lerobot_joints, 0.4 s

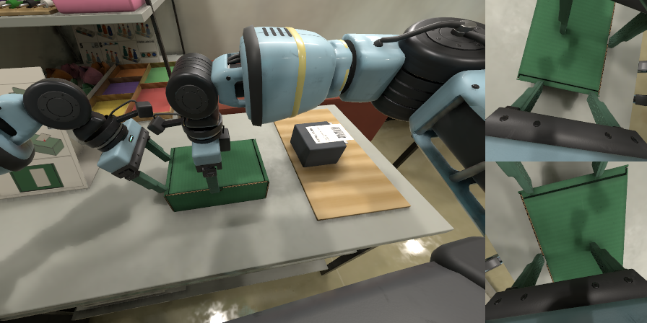R joints 136 14 -98 96 99 -84 -7, 489 -6 90, 5 0 -100, 100 -4 5, 88. L joints 124 42 -88 103 106 -71 -35, 516 111 86, -2 -43 -90, -100 5 0, 85. Torso joints 319. Base. Head -13 48. Camera 216 -18 417, 65 -15 -74, -22 -98 0
{"right_j1.pos": 135.7, "right_j2.pos": 13.8, "right_j3.pos": -97.5, "right_j4.pos": 95.9, "right_j5.pos": 99.0, "right_j6.pos": -84.1, "right_j7.pos": -6.7, "right_grip.pos": 80, "left_j1.pos": 123.8, "left_j2.pos": 42.2, "left_j3.pos": -87.5, "left_j4.pos": 102.6, "left_j5.pos": 105.7, "left_j6.pos": -71.4, "left_j7.pos": -34.6, "left_grip.pos": 77, "t1.pos": 318.6, "forward.pos": 0.0, "left.pos": 0.0, "turn_left.pos": 0.0, "pan.pos": -12.6, "tilt.pos": 48.3}

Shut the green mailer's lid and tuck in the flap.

{"right_j1.pos": 139.0, "right_j2.pos": 17.6, "right_j3.pos": -95.1, "right_j4.pos": 101.1, "right_j5.pos": 98.4, "right_j6.pos": -85.9, "right_j7.pos": -8.0, "right_grip.pos": 94, "left_j1.pos": 124.0, "left_j2.pos": 41.9, "left_j3.pos": -87.8, "left_j4.pos": 103.0, "left_j5.pos": 105.1, "left_j6.pos": -71.9, "left_j7.pos": -33.8, "left_grip.pos": 78, "t1.pos": 318.2, "forward.pos": 0.1, "left.pos": -0.1, "turn_left.pos": 0.0, "pan.pos": -12.6, "tilt.pos": 48.3}
